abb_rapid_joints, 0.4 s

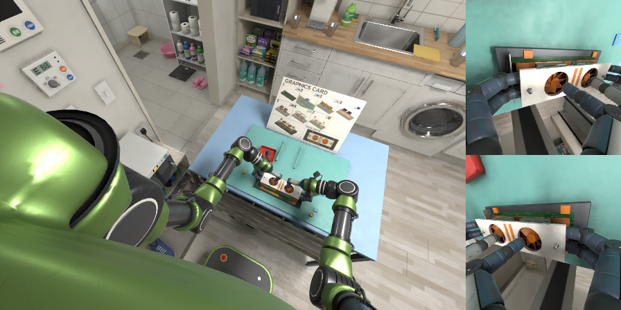R joints 1 9 76 65 -88 86, 519 -68 62, 0 42 -91, -2 -91 -42, 54, tips 0 -36 134, 12 35 135, -12 35 135. L joints -1 10 75 65 -88 85, 520 55 63, -1 -42 -91, -2 -91 42, 55, tips 0 37 134, 12 -35 135, -12 -35 135. Torso joints 785. Base. Camera 96 31 917, 47 24 -85, 46 -89 0
T_ROB_R: MoveAbsJ [0.7,9.0,76.1,65.1,-87.7,85.6], vmax, fine, tool0;
T_ROB_R: g_MoveTo 54.3;
T_ROB_R: Set_thumb [0.0,-36.2,134.0];
T_ROB_R: Set_index [11.5,35.4,135.4];
T_ROB_R: Set_middle [-11.5,35.0,134.9];
T_ROB_L: MoveAbsJ [-1.0,10.0,74.9,65.0,-87.8,85.3], vmax, fine, tool0;
T_ROB_L: g_MoveTo 55.1;
T_ROB_L: Set_thumb [0.0,36.8,133.9];
T_ROB_L: Set_index [11.5,-35.3,134.9];
T_ROB_L: Set_middle [-11.5,-35.4,135.0];
Set_torso [785.5];
Set_base [0.0,0.0,0.0];

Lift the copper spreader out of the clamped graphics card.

T_ROB_R: MoveAbsJ [-1.0,8.9,76.0,65.2,-86.0,86.3], vmax, fine, tool0;
T_ROB_R: g_MoveTo 54.1;
T_ROB_R: Set_thumb [0.0,-36.3,133.8];
T_ROB_R: Set_index [11.5,35.0,134.8];
T_ROB_R: Set_middle [-11.5,35.3,135.0];
T_ROB_L: MoveAbsJ [-2.7,10.1,74.6,65.1,-86.1,85.8], vmax, fine, tool0;
T_ROB_L: g_MoveTo 55.4;
T_ROB_L: Set_thumb [0.0,37.1,133.8];
T_ROB_L: Set_index [11.5,-35.7,135.0];
T_ROB_L: Set_middle [-11.5,-35.9,135.1];
Set_base [0.0,0.1,0.0];
